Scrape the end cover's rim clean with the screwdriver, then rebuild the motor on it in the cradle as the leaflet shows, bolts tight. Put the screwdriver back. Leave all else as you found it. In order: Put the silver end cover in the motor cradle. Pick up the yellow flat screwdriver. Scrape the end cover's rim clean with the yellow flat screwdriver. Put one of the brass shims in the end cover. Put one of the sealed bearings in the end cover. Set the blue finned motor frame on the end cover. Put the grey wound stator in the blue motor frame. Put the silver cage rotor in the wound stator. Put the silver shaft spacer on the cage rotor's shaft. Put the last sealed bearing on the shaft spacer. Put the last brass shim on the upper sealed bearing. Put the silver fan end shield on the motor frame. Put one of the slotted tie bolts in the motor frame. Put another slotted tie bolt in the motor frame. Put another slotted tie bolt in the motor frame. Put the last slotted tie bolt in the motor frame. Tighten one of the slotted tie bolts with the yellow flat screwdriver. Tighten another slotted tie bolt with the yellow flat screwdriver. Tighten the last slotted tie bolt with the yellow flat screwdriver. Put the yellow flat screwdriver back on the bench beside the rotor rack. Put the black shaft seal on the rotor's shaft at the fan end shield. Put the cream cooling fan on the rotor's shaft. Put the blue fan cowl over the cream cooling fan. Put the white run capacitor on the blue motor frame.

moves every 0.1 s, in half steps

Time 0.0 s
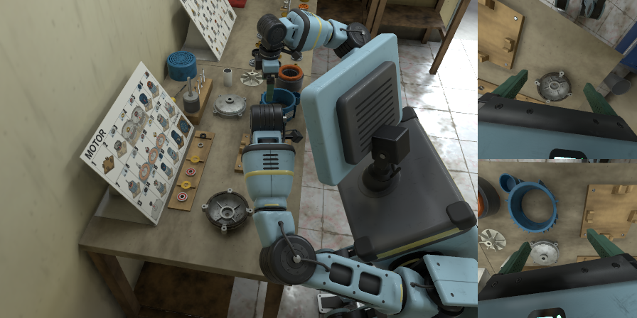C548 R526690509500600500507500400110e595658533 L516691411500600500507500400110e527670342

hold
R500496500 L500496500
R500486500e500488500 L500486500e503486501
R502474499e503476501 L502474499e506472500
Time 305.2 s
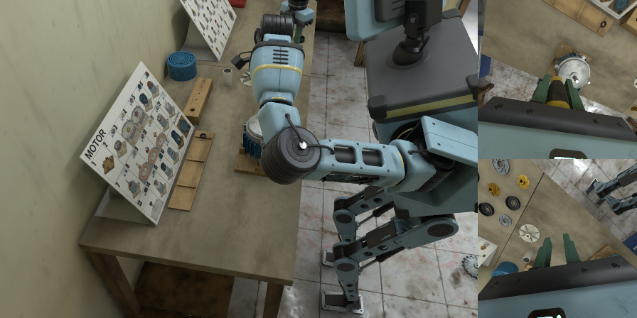C548 R550673556500600500565500424024e612637597 L519658449492600499507501600029e527631378

L500510506499618498500e494530496
L502510506499618498500e493532499
L504512505499618498500e495526498
L504512505499610498500
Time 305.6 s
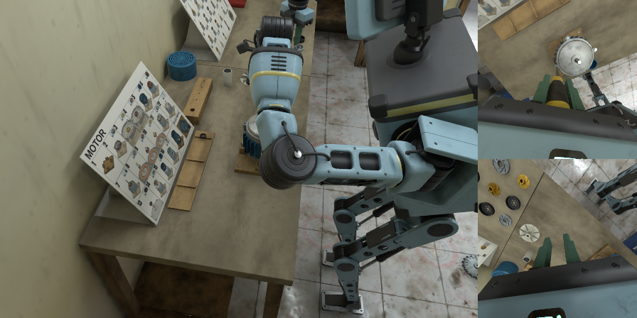C548 R550673556500600500565500424024e612636597 L519658450494600505581502559029e526636378

L503512503499570498500
hold
hold
hold
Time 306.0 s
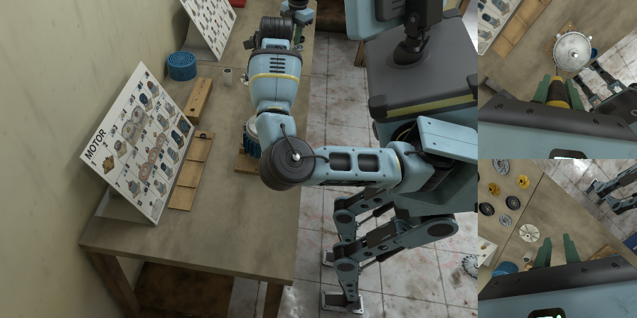C548 R550672556500600500565500424024e612636597 L519658450495600506591502541029e526638378

L498500501e502492495
L498490501499494498500e506476493
Re500500500 L497488499500452500500e513454488
L497492497501406502500e515450490
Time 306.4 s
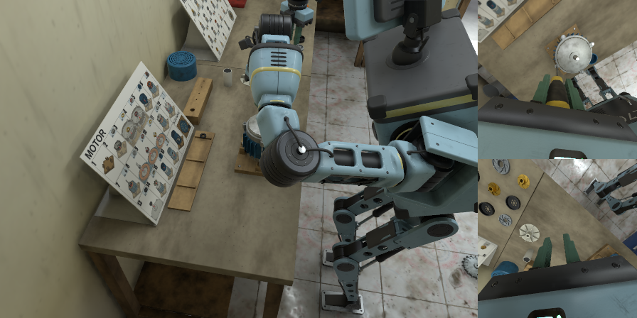C548 R550672556500600500565500424024e612637597 L519657450494600504578502563029e527632377

L498498494500388500500e510468494
L497500493500384500500
L498500494500384500500e508476503
L500500494500384500500
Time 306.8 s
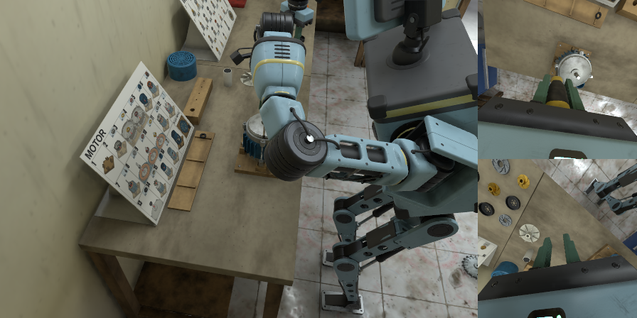C548 R550673556500600500565500424024e612637597 L519657449493600499501501600029e529626377

L501498493500384500500e510474503
L504498494500384500500
L504500494500384500500e509476505
L505500496500384500500
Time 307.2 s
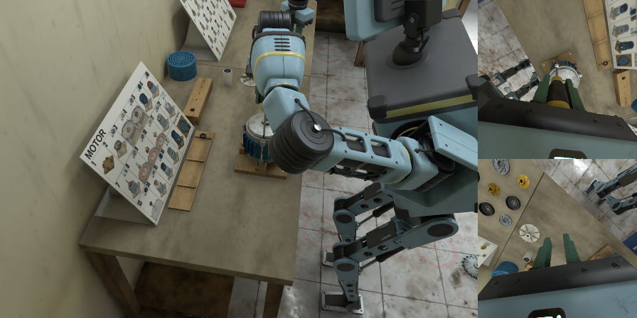C548 R550672556500600500565500424024e612637597 L519657448496600494423501564029e531621377

L507500497500384500500e511476500
L507502497500384500500e512476497
L506498500500382500500e513476495
L506498500500382500500
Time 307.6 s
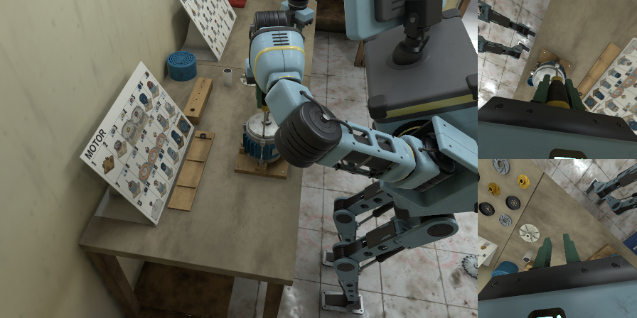C548 R550672556500600500565500424024e612637597 L521657448503600493402501480029e534616377

L505500502500384500500e514478492
L506500504502384499500
L504500505502384499500e516476491
L502500506500384500500
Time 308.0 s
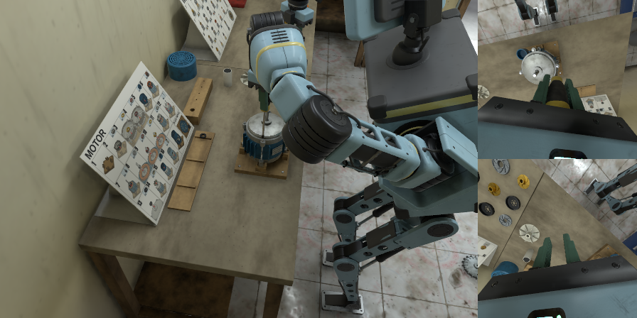C548 R550672556500600500565500424024e612637597 L521657449507600498454502411029e537611376

L503500507500384500500
L501500508500384500500e521470494
L499498507500384500500e526464496
L499498507500384500500
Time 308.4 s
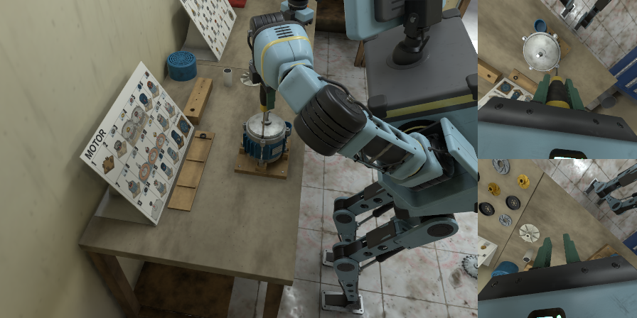C548 R550673556500600500565500424024e612637597 L521657450506600504540501408029e541604374

L496500506500384500500e526468500
L493500505500382500500
L495500504500382500500e533460506
L496500501500392500500
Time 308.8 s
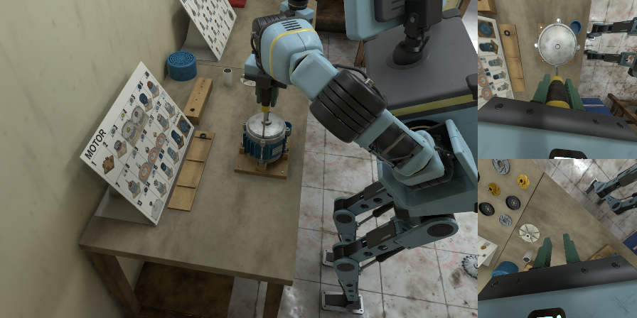C548 R550672556500600500565500424024e612637597 L520657450501600507596501473029e547597375

L496508501500434500500e523474510
L500520500500486500500e509490507
L501514497498546501500e490512496
L503516497500594500500e470534489
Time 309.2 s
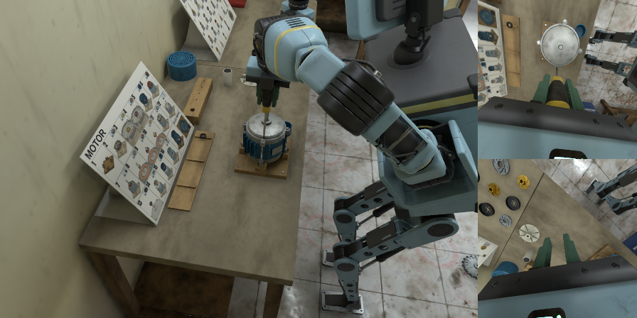C548 R550672556500600500565500424024e612636597 L520658451501600507595501467029e550594376

L502516495500614500500e462544487
L502516495500618500500e464544491
L502516495500620500500e465544494
L500516494500620500500e469542497
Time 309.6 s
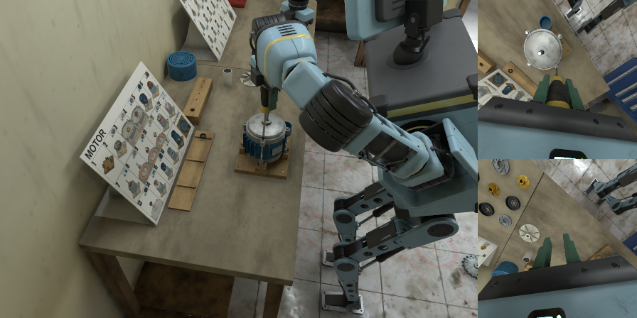C548 R550673556500600500565500424024e612637597 L521658450506600503535500406029e543602375

L500516494502620499500e471540499
L497516493502620499500e473538498
L495516493502620499500e475536501
L494516496501618497500e477534503
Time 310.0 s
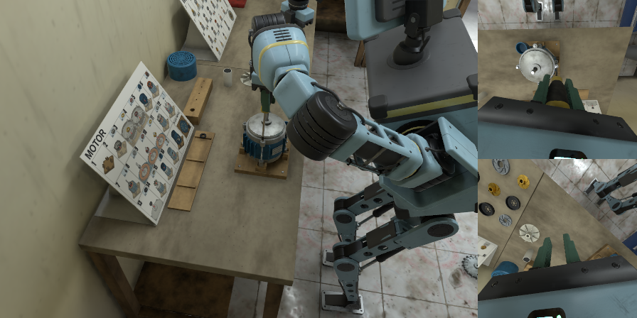C548 R550672556500600500565500424024e612637597 L521658449506600497449500414029e538609375

L494516496501618497500e479534502
L494516496501620497500e481532501
L493516499503620497500e480536499
L493516499500620496500e480536504
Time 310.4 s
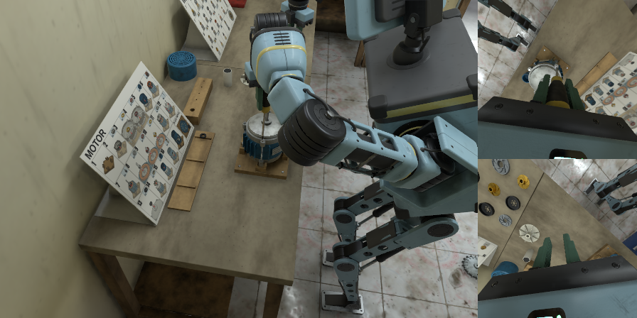C548 R550673556500600500565500424024e612637597 L520658448501600493401500485029e535614377

L494516500500620496500e483534500
L494516502500620496500e485532495
L494516502500620496500e485532500
L495516504499620496500e486532497
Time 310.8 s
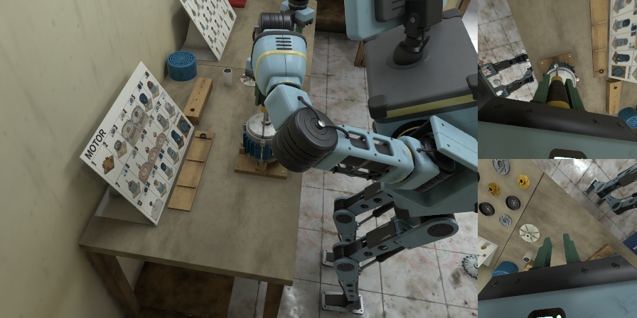C548 R550672556500600500565500424024e612637597 L519658448495600494426500568029e532619377

L495516504499620496500e486534497
L496516506499620496500e487534494
L498516505499618496500e488534496
L500516504499618496500e488536496
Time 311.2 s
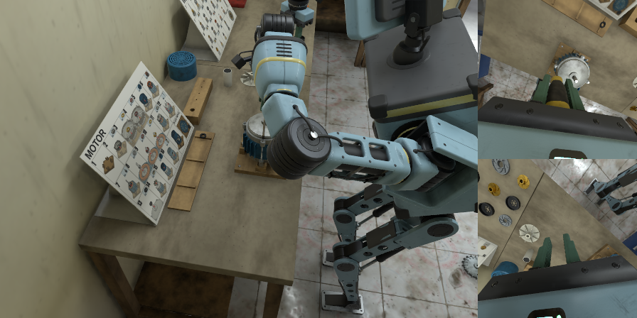C548 R550673556500600500565500424024e612637597 L519658449492600500506501600029e530624376

L500516504499620498500e489536494
L501516504499620498500e490534496
L501516504497618499500e491530499
L503516503497610499500e491530499
